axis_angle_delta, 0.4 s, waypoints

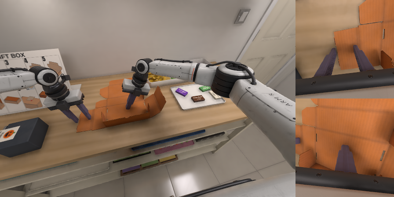R 558 6 865, 0 40 -92, 3 -92 -40, 0. L 529 241 865, 1 -8 -100, 4 -100 8, 52. Base. Camera 145 -18 1327, 69 -15 -71, -22 -98 0

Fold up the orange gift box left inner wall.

right position: -0.5 0.2 -2.4; rotation: -0.53 0.82 0.19 1.2; gripper: 0.0
left position: 0.3 -1.2 -0.3; rotation: -0.36 0.51 -0.78 0.4; gripper: 5.2
base: 0.0 0.0 0.0
